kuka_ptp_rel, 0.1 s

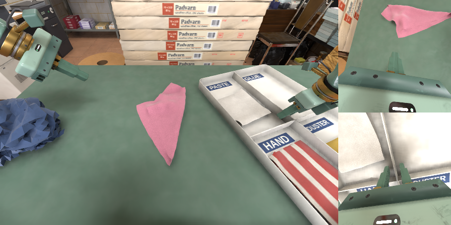R joints 104 77 -86 107 114 -92 37, 535 -399 854, 24 9 -97, 35 -94 0, 28. L joints 90 62 -52 103 132 -94 -29, 571 253 979, 28 -57 -77, -94 0 -34, 0. Torso joints 177. Base. Head 0 48. Camera 222 0 1206, 67 0 -74, 0 -100 0

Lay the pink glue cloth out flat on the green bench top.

; hold
